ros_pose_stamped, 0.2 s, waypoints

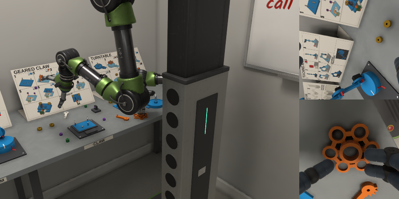R 350 -93 28, 0 0 -100, -85 52 0, 37, tips 0 -28 130, 12 27 130, -12 27 130. L 464 341 232, 80 21 -56, -54 -14 -83, 126, tips 0 75 145, 12 -74 147, -12 -74 147. Base. Camera -733 751 692, 70 -59 -39, -65 -76 -1
right_pose: {position: {x: 0.3495, y: -0.0925, z: 0.0276}, orientation: {x: 0.488, y: -0.873, z: 0.000, w: 0.001}}
right_gripper: {position: 0.0373}
right_thumb: {thumb_x: 0.0000, thumb_y: -0.0277, thumb_z: 0.1297}
right_index: {index_x: 0.0115, index_y: 0.0266, index_z: 0.1304}
right_middle: {middle_x: -0.0115, middle_y: 0.0267, middle_z: 0.1304}
left_pose: {position: {x: 0.4637, y: 0.3413, z: 0.2321}, orientation: {x: -0.699, y: 0.539, z: -0.287, w: 0.373}}
left_gripper: {position: 0.1261}
left_thumb: {thumb_x: 0.0000, thumb_y: 0.0752, thumb_z: 0.1454}
left_index: {index_x: 0.0115, index_y: -0.0741, index_z: 0.1465}
left_middle: {middle_x: -0.0115, middle_y: -0.0741, middle_z: 0.1465}
base: {forward: 0.0000, left: 0.0000, turn_left: 0.000}

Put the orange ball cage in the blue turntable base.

right_pose: {position: {x: 0.3470, y: -0.0932, z: 0.0191}, orientation: {x: 0.487, y: -0.873, z: -0.001, w: 0.001}}
right_gripper: {position: 0.0374}
right_thumb: {thumb_x: 0.0000, thumb_y: -0.0279, thumb_z: 0.1297}
right_index: {index_x: 0.0115, index_y: 0.0265, index_z: 0.1305}
right_middle: {middle_x: -0.0115, middle_y: 0.0265, middle_z: 0.1305}
left_pose: {position: {x: 0.4639, y: 0.3412, z: 0.2319}, orientation: {x: -0.699, y: 0.539, z: -0.287, w: 0.373}}
base: {forward: -0.0002, left: 0.0000, turn_left: 0.000}
